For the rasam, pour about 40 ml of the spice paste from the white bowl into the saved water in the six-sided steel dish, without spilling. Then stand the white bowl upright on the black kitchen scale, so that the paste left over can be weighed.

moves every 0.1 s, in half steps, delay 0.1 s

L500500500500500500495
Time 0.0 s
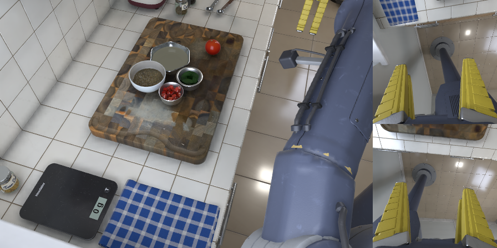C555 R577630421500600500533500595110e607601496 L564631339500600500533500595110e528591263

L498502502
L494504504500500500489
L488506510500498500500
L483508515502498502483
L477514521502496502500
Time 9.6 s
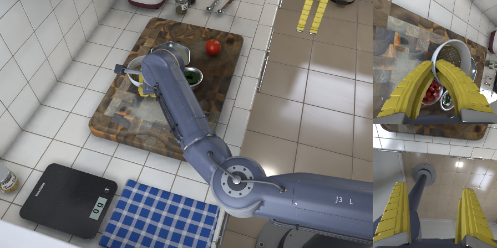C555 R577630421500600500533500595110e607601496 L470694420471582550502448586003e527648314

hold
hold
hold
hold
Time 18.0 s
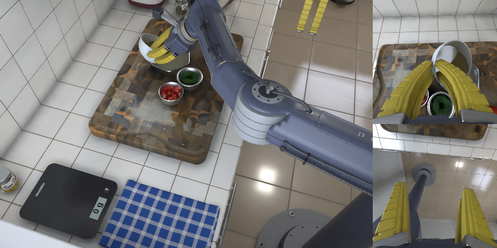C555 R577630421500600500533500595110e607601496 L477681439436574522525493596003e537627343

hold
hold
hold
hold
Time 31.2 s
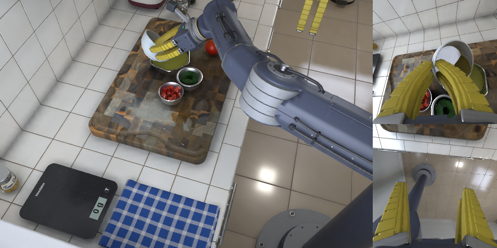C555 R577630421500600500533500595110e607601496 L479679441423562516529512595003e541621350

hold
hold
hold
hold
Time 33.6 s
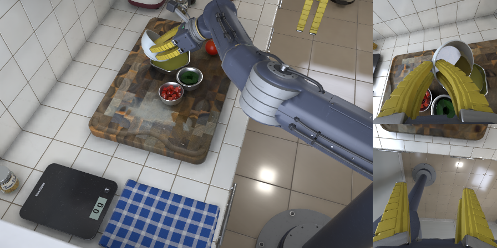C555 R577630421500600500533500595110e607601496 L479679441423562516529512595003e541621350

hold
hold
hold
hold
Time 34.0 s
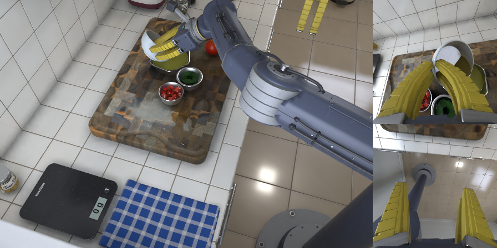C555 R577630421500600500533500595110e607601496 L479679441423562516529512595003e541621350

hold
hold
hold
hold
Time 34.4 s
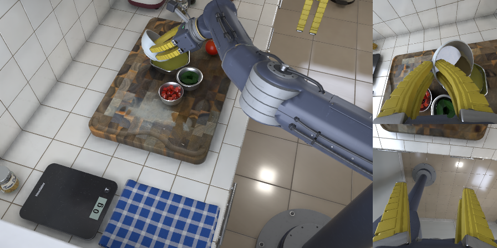C555 R577630421500600500533500595110e607601496 L479679441423562516529512595003e541621350

hold
hold
hold
hold
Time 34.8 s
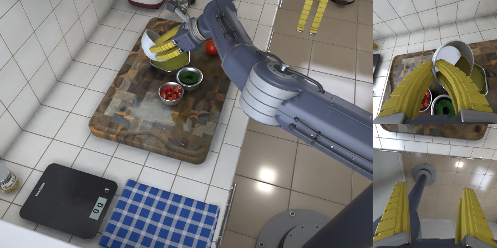C555 R577630421500600500533500595110e607601496 L479679441423562516529512595003e541621350

hold
hold
hold
hold
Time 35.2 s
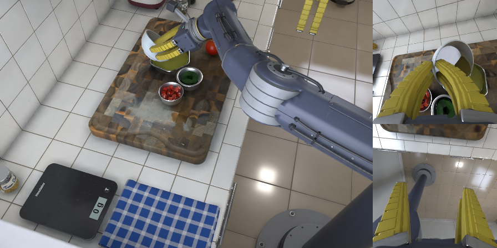C555 R577630421500600500533500595110e607601496 L479679441423562516529512595003e541621350

hold
hold
hold
hold
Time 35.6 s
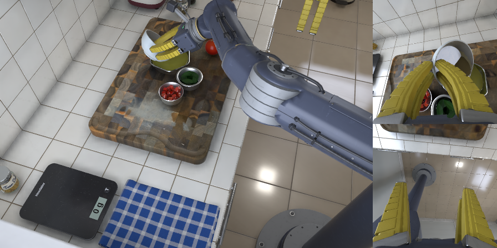C555 R577630421500600500533500595110e607601496 L479679441423562516529512595003e541621350

hold
hold
hold
hold
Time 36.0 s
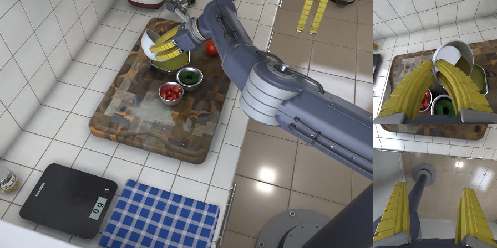C555 R577630421500600500533500595110e607601496 L479679441423562516529512595003e541621350

hold
hold
hold
hold
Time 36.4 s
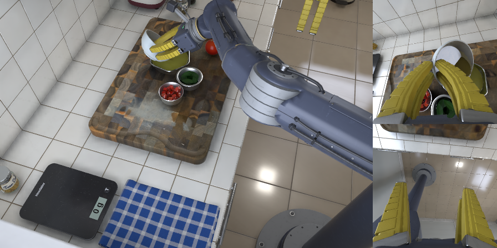C555 R577630421500600500533500595110e607601496 L479679441423562516529512595003e541621350

hold
hold
hold
hold
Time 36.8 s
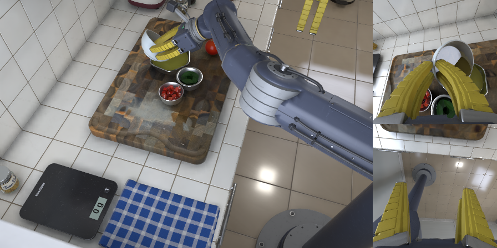C555 R577630421500600500533500595110e607601496 L479679441423562516529512595003e541621350

hold
hold
hold
hold
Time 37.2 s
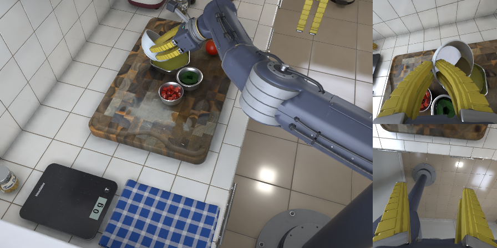C555 R577630421500600500533500595110e607601496 L479679441423562516529512595003e541621350

L500500500502500500500
L500500498504500498500
L498500498504498494500
L498500496506496490500
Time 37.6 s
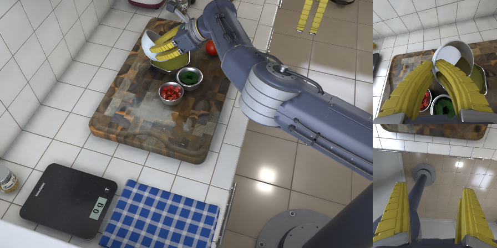C555 R577630421500600500533500595110e607601496 L478679441424563516528510595003e541621349

L498502496508496488500
L498504494510496488500
L496504494511498486500
L496504496511498484500
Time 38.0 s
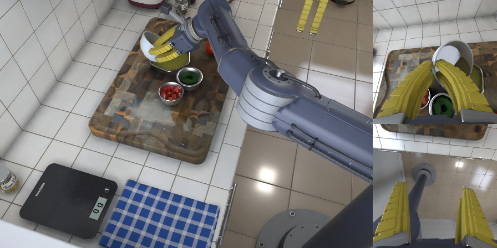C555 R577630421500600500533500595110e607601496 L478680440430569518526501596003e539622347

L494504496513498484500
L494504496513500484500
L494504496513500484500
L496504498513500484500
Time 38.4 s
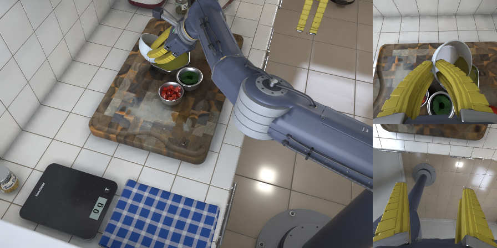C555 R577630421500600500533500595110e607601496 L477681439438575523525490596003e537624343

L496504498511500484500
L496504498511500486500
L498504498510500488500
L498504498508500490500
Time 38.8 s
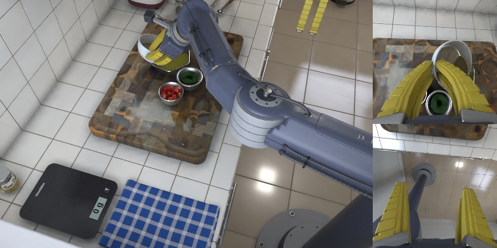C555 R577630421500600500533500595110e607601496 L476682438446579528524482596003e535626341

hold
L500500500504500496500
hold
hold
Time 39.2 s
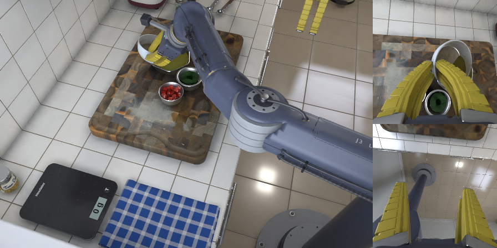C555 R577630421500600500533500595110e607601496 L476683438449580531523478595003e535627339

hold
hold
hold
hold
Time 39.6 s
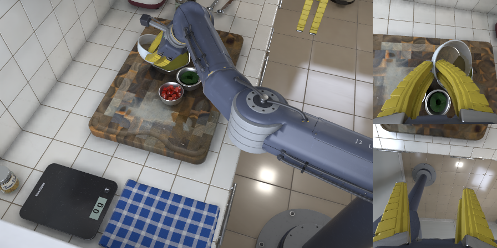C555 R577630421500600500533500595110e607601496 L476683438449580531523478595003e534628339

hold
hold
hold
hold
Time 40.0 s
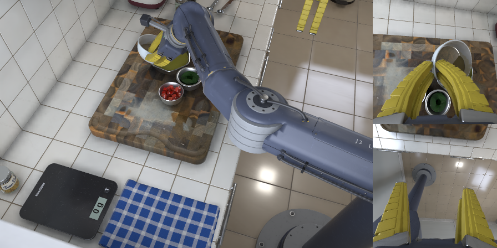C555 R577630421500600500533500595110e607601496 L476683438449580531523478595003e534627339

hold
hold
hold
hold
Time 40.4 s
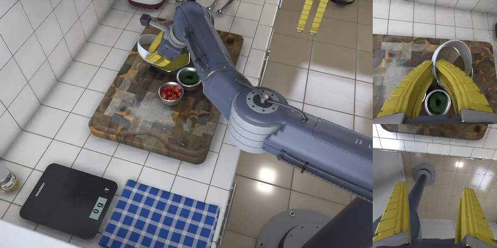C555 R577630421500600500533500595110e607601496 L476683438449580531523478595003e534627339

hold
hold
hold
hold
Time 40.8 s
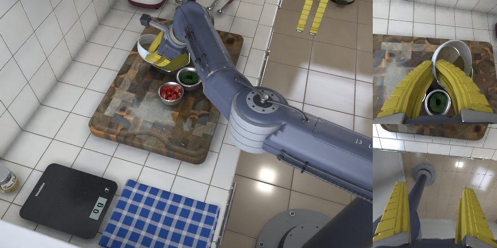C555 R577630421500600500533500595110e607601496 L476683438449580531523478595003e534627339

hold
hold
hold
hold
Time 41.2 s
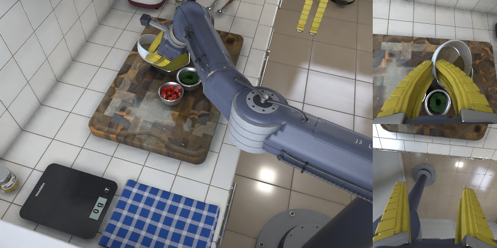C555 R577630421500600500533500595110e607601496 L476683438449580531523478595003e534627339

hold
hold
hold
hold
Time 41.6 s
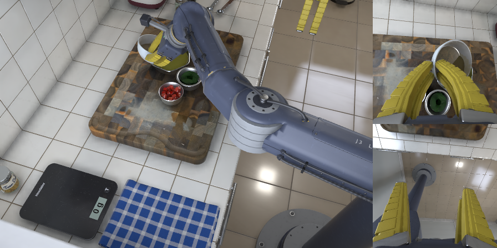C555 R577630421500600500533500595110e607601496 L476683438449580531523478595003e534627339

hold
hold
hold
hold
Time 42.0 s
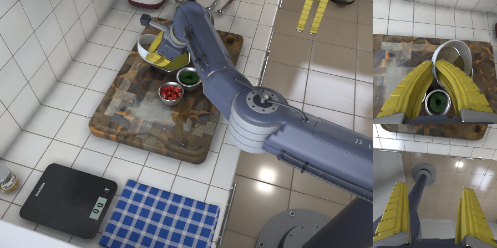C555 R577630421500600500533500595110e607601496 L476683438449580531523478595003e534627339

hold
hold
hold
hold
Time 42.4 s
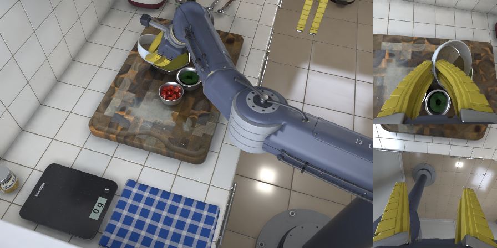C555 R577630421500600500533500595110e607601496 L476683438449580531523478595003e534627339

hold
hold
hold
hold
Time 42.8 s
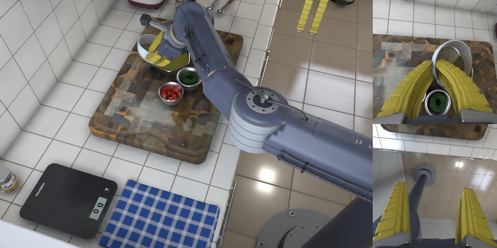C555 R577630421500600500533500595110e607601496 L476683438449580531523478595003e534627339

hold
hold
hold
hold
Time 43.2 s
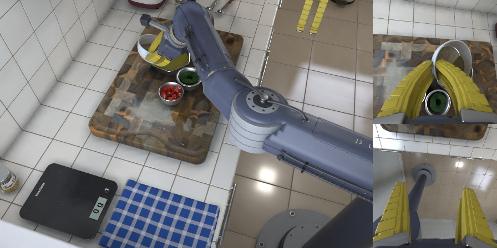C555 R577630421500600500533500595110e607601496 L476683438449580531523478595003e534627339

hold
hold
hold
hold
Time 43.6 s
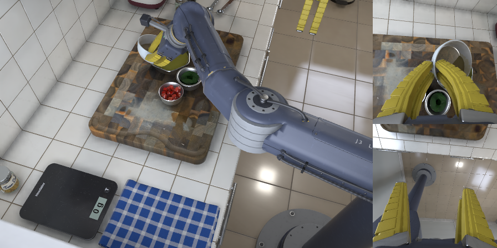C555 R577630421500600500533500595110e607601496 L476683438449580531523478595003e534627339

hold
hold
hold
hold
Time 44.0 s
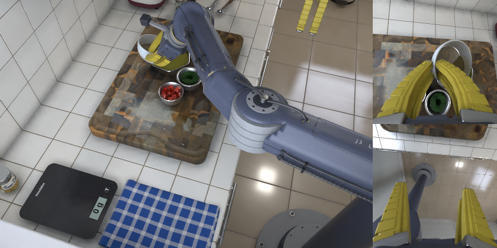C555 R577630421500600500533500595110e607601496 L476683438449580531523478595003e534627339

hold
hold
hold
hold
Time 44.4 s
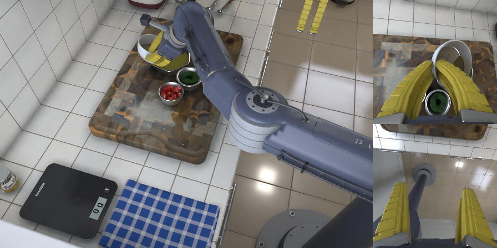C555 R577630421500600500533500595110e607601496 L476683438449580531523478595003e534627339

hold
hold
L500498500500500500500
L502498500500500502500
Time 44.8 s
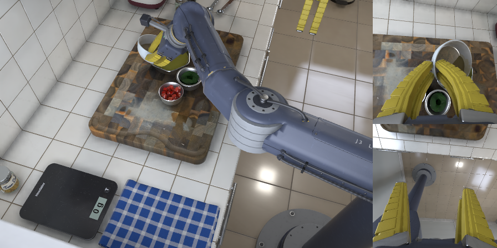C555 R577630421500600500533500595110e607601496 L476683438449580531523478595003e534627339

L502496500498500504500
L502496500496500506500
L502494502496500508500
L502496500496500508500
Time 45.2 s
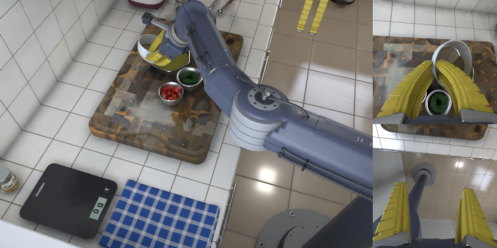C555 R577630421500600500533500595110e607601496 L476682438446579529524482595003e535626340

L502494500494500510500
L502496502494500510500
L504494502494500512500
L504494502491500514500
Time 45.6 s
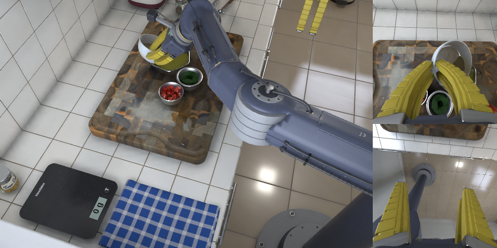C555 R577630421500600500533500595110e607601496 L476681439440576525525488596003e536625342

L504494502491500514500
L504492504491500514500
L504492502491500514500
L506494504491500514500
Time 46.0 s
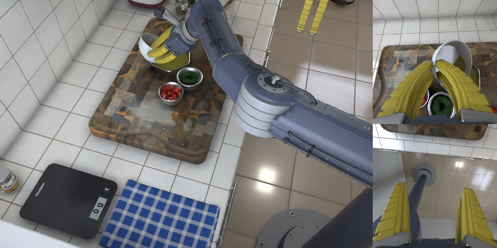C555 R577630421500600500533500595110e607601496 L477680439433572520526496597003e538623345

L506494506491502514500
L504494506491504514500
L504492506491504514500
L504494506491504514500
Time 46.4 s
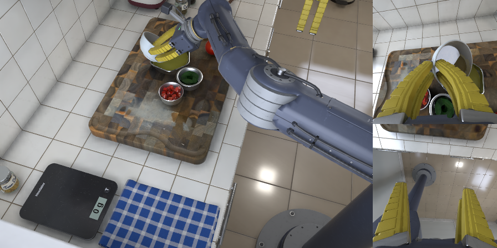C555 R577630421500600500533500595110e607601496 L478679440426565517527507596003e541621349

L504494504491504514500
L502496504494504512500
L504496504494504510500e504504506
L504496504496504510500
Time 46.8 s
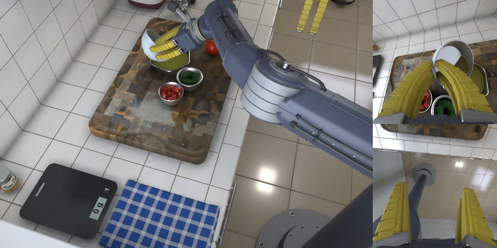C555 R577630421500600500533500595110e607601496 L479678441421559515529515594003e542621351

L502496504496502508500
L502496502498502508500
L502496502498502506500
hold
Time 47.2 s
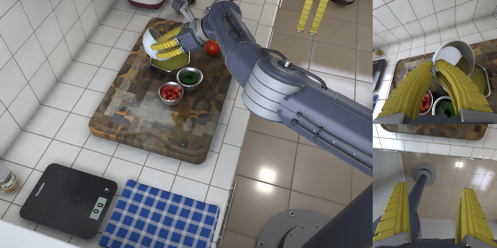C555 R577630421500600500533500595110e607601496 L479678442418556515530519593003e543621352

hold
L502500500
hold
hold
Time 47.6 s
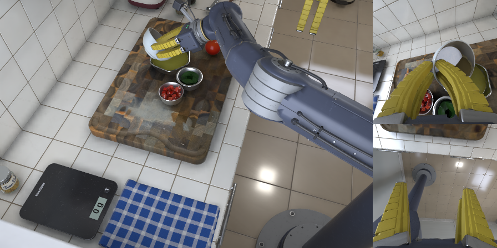C555 R577630421500600500533500595110e607601496 L479678442418555515530519593003e543620352

L500498500
hold
hold
hold
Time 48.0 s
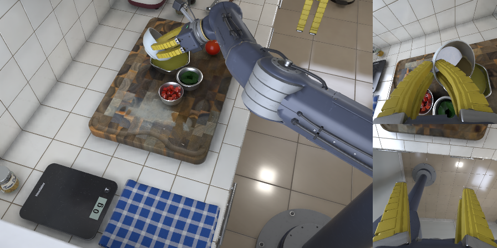C555 R577630421500600500533500595110e607601496 L479678442418555515530519593003e543620352

hold
hold
hold
L502498500500500502500
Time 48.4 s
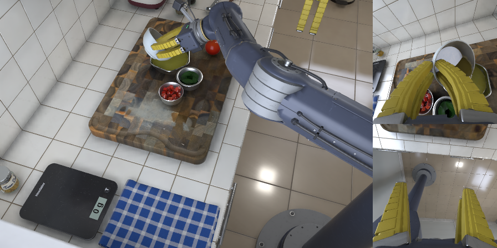C555 R577630421500600500533500595110e607601496 L479678442418555515530519593003e543620352

hold
hold
hold
L500498502500502502500
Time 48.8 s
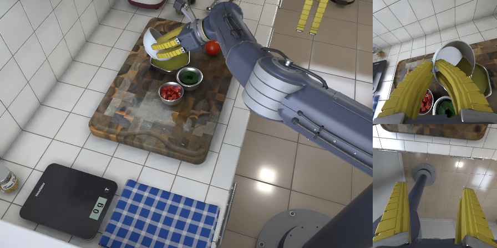C555 R577630421500600500533500595110e607601496 L479678442418555515530520593003e543620352

hold
L500500500500500502500
L502500500500500502500
hold
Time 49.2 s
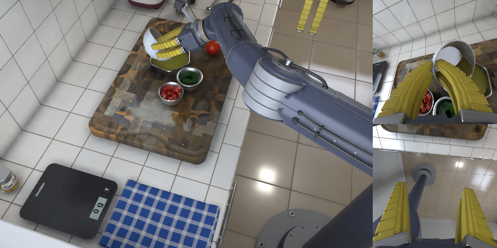C555 R577630421500600500533500595110e607601496 L479678442417554515530521593003e543620352

L502498502500500502500
hold
L500498500
hold
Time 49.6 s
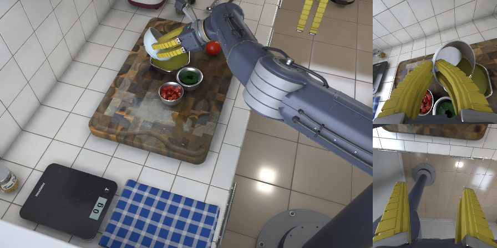C555 R577630421500600500533500595110e607601496 L480678442417553515530522593003e543620353

L500498500
hold
hold
hold
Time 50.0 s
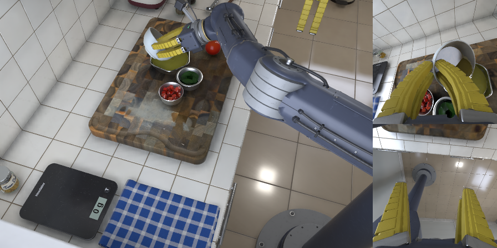C555 R577630421500600500533500595110e607601496 L480678442417553515530522593003e543620353

hold
hold
hold
hold
